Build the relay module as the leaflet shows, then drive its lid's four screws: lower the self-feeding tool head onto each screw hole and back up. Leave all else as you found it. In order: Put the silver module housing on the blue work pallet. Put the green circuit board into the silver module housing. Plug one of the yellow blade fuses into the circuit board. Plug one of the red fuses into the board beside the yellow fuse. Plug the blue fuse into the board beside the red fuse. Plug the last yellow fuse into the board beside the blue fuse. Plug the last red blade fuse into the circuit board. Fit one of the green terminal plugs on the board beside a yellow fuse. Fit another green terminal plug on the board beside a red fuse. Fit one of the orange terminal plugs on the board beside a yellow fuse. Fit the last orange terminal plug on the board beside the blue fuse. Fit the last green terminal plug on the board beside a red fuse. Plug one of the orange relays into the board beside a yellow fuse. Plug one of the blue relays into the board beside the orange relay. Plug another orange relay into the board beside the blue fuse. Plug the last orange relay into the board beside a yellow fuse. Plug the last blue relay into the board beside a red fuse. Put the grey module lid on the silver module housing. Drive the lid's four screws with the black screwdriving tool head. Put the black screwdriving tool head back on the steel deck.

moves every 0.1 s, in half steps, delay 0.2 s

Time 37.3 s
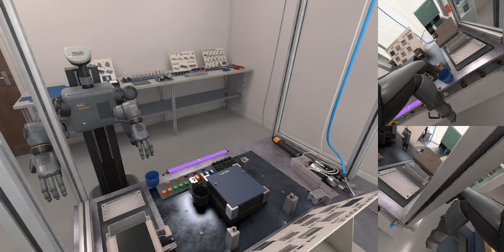C528 R371635389500600500553500415096t517487622i529606624m506607625r482607621e308652444 L435640451500600500447500585096t517513622i529394623m506393625r482393621e410663522

hold
R500496500 L500496500
R500484500e500484500 L500484500e500484500
R500470500e498468501 L500470500e499468503
R500456500e500458500 L500456500e500458500
R499448503e504454495 L499448503e503454492
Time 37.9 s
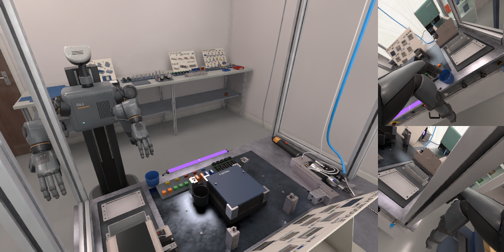C528 R371632389500600500553500415096t517487622i529606624m506607625r482607621e308651444 L435637451500600500447500585096t517513622i529394623m506393625r482393621e410662522

R500450500e504454495 L500448500e503454492
R500458500e500458500 L500458500e501458497
R500458500e500460500 L500460500e500460500
R500460500e500460500 L500460500e500460500
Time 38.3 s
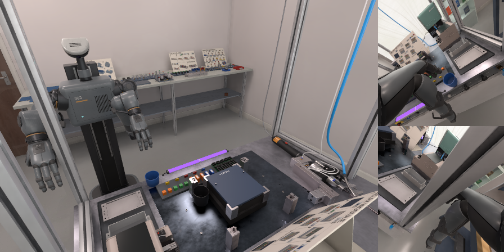C528 R371622389500600500553500415096t517487622i529606624m506607625r482607621e309641443 L435626451500600500447500585096t517513622i529394623m506393625r482393621e411652520

R500462500e500460500 L500462500e500460500
R500460500e500460500 L500462500e498462501
R500460500e498462501 L500462500e499462503
R500466500e497464504 L500466500e499462507
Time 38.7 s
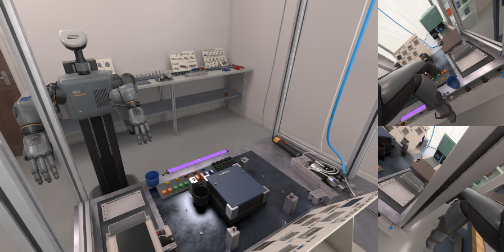C528 R371613389500600500553500415096t517487622i529606624m506607625r482607621e309632443 L435618451500600500447500585096t517513622i529394623m506393625r482393621e411643520

R499478503e495472507 L499478503e498470513
hold
R500500500 L500498500
hold
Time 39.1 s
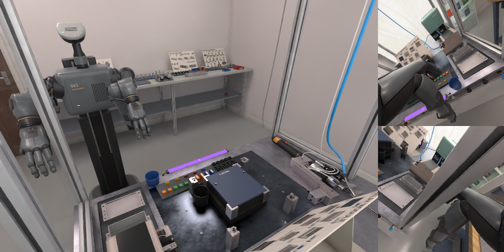C528 R370607389500600500553500415096t517487622i529606623m506607625r482607621e308624444 L435612452500600500447500585096t517513622i529394623m506393625r482393621e410635522

hold
hold
B498500500
B488500500
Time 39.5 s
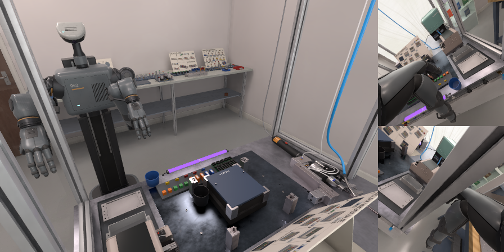C528 R371607389500600500553500415096t517487622i529606623m506607625r482607621e308624444 L435612451500600500447500585096t517513622i529394623m506393625r482393621e410635522

B473500500
B461500500
B458500501
B465500501
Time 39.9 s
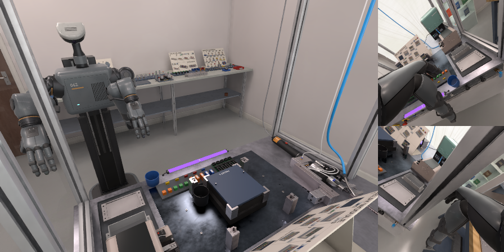C528 R367608394500600501553501415096t517487622i529606623m506607625r482607621e305624449 L432613457500600500447500585096t517513622i529394623m506393625r482393621e407635527

B480500500
hold
hold
hold
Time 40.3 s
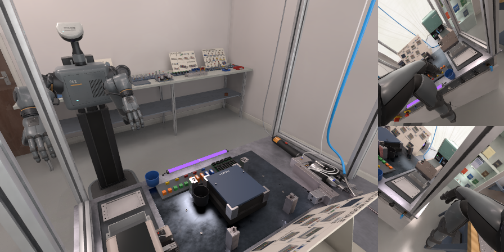C528 R359606408501600499553499415096t517487622i529606623m506607625r482607621e297624461 L423611470501600499447501585096t517513622i529394623m506393625r482393621e399635539

hold
hold
hold
hold
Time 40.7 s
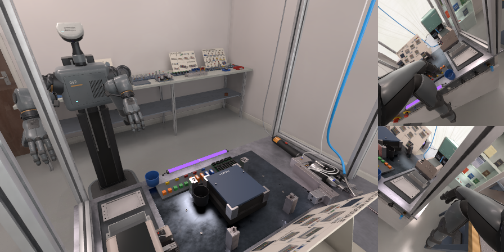C528 R360607406500600500553500415096t517487622i529606623m506607625r482607621e297624461 L424612468500600500447500585096t517513622i529394623m506393625r482393621e400635539

hold
hold
Lm500501500r500501500
R497500508t500505502i499494501m500494500r501494500 L496498502500506500500t500495502i499506501m500506500r501506500e507500505
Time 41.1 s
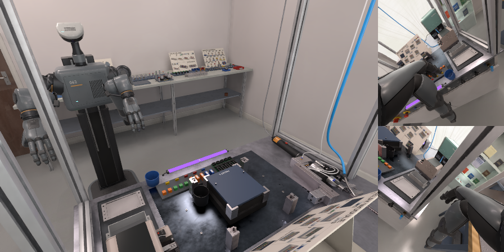C528 R360607406500600500553500415096t517487622i529606623m506607625r482607621e297624461 L425612468500600500447500585096t517513622i529394623m506393625r482393621e399635539

R497502511t500511502i499489501m500488500r501488500 L496500502500514500500t500489502i499511501m500512500r501512500e516502510
R497504515i499489501m500488500r501488500 L493502504500520500500i499511501m500512500r501512500e526502516
R496502522t500511500i499488500m500488500r501489500 L491500505500526500500t500489500i499512500m500512500r501512500e533502519
R493502526t500510500i499488500m500488500r501488500 L490498507500530500500t500490500i499512500m500512500r501512500e535500520
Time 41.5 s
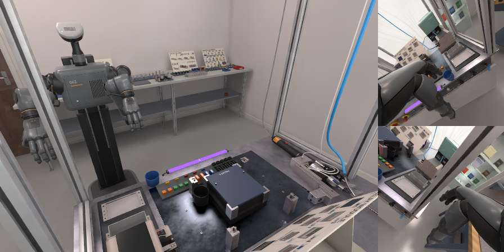C528 R359607407500600500553500415086t517495624i528597625m506598625r483598621e297625462 L424612469500600500453500588086t517505624i528403625m506402625r483402621e401635540

R492502527t500510500i499489500m500488500r501488500 L489500508500532500500t500490500i499510500m500510500r500505500e534500523
R491504525t500511500i499489500m500488500r501488500 L487500509498532501500t500496500i500504500m500505500r500505500e534500523
R492504524t500510500i499494500m500490500r501490500 L488500511498530501500t500497500i500502500m500503500r500503500e535498524
R493504526t500509500i500495500m500495500r500495500 L487498514500530500500t500497500m500501500e534494525
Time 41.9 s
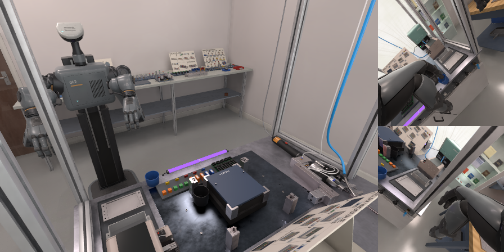C528 R358608413500600500553500415060t517507624i527583625m506584625r484583621e296627464 L421612470501600500475500597061t517493624i527416625m506415625r484413621e409635544

R493504526t500500499m500499500r500497500 L488498515501532502500t500499500e533492524
R493504526t500508499i499492499m500497499 L489500517501532502500t500493500i500505500m500503500e531494524
R493504526t500502500i500498500m500498500 L489500517500530500500t499500500i500501500m500501500e519498519
R494504523t500507499i500496499m500497499 L489500517500528500500t500493500i500503500m500502500e517496520
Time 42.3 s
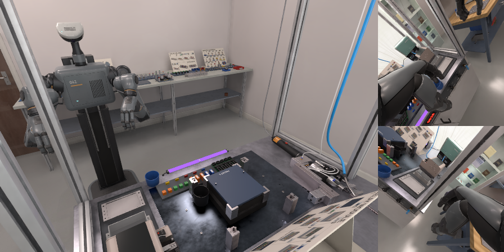C528 R356609419500600500553500415045t517515624i526577625m506577625r485576621e294629467 L418612473501600500499500600057t517491624i527417625m506417625r484416621e417634550

R494504519t500500501i500502500m500500501 L490500516501524502500t500501500i500497500m500499500e525494523
R496502513t500499500 L495500512501518502500i500498500e525492518
R498502510 L497500506500512500500e518494513
Rt500499500 Lm500499500
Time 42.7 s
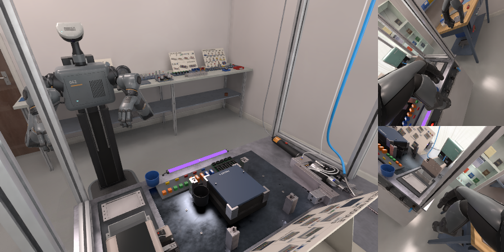C528 R355610423500600500553500415038t517520623i526573624m506575625r485576621e292631470 L416612477500600500519500598052t517487624i527419625m506418625r484416621e422633555

hold
L500500500
hold
hold
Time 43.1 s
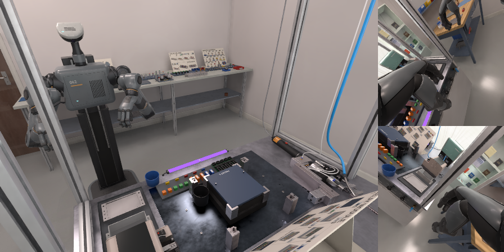C528 R355610424500600500553500415040t517518624i526575624m506575625r485576621e292631471 L416612477501600500522500597055t517489624i527418625m506417625r484416621e424632556

B500500504
B500500512
B500500522
R503500501 B500500530
R504500503 L504500503 B500500537
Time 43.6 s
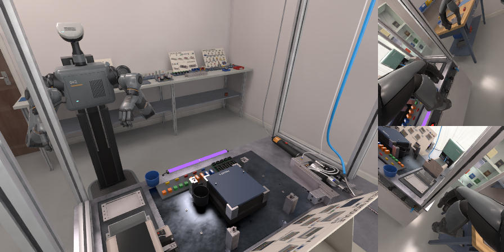C528 R357610425500600500555500416040t517518624i526575624m506575625r485576621e293631470 L417612479501600500520500598055t517489624i527418625m506417625r484416621e424632558

B500500544
B500500551
B500500558
R503498501 B500500563
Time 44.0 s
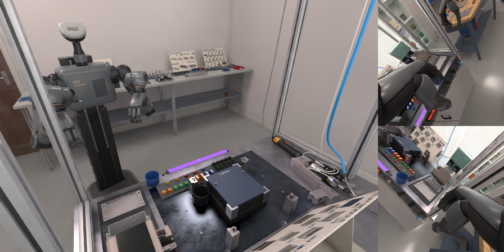C528 R373610429500600500565500424040t517518624i526575624m506575625r485576621e303631467 L426612490501600500508500600055t517489624i527418625m506417625r484416621e423632568

B500500568
L499500503 B500500572
B500500576
B500500579
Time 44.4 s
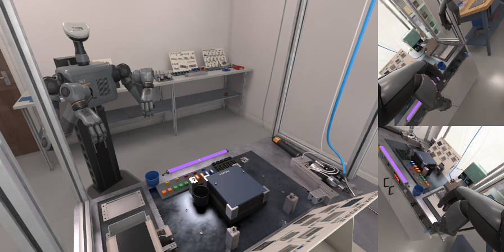C528 R398610440500600500578500438040t517518624i526575624m506575625r485576621e320631462 L437612510501600500488500599055t517489624i527418625m506417625r484416621e419632585

B500500581
B500500582
B500500582
B500500582
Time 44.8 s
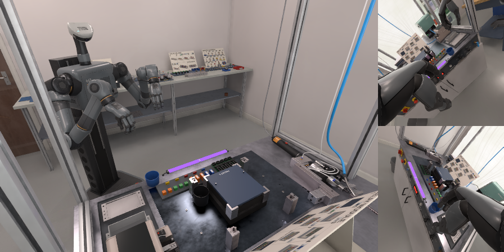C528 R423610459500600500591500459040t517518624i526575624m506575625r485576621e343631462 L445612537501600500465500594055t517489624i527418625m506417625r484416621e409632605

B500500580
B500500577
L500498500 B500500574
B500500569
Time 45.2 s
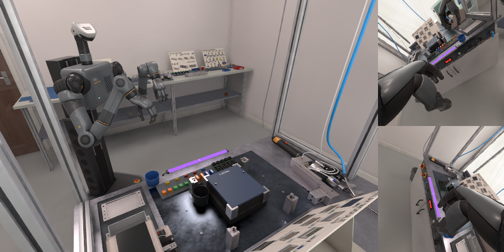C528 R444610484500600500598500482040t517518624i526575624m506575625r485576621e365631468 L446612565501600500443500582055t517489624i527418625m506417625r484416621e395632622

L500500500 B500500564
B500500559
B500500553
R499500498 B500500545
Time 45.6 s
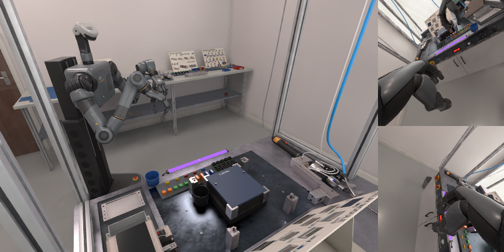C528 R457610509500600500600500503040t517518624i526575624m506575625r485576621e383631477 L441612588501600500427500569055t517489624i527418625m506417625r484416621e379632634

B500500537
L501500497 B500500530
R499500498 B500500522
R499500498 B500500514
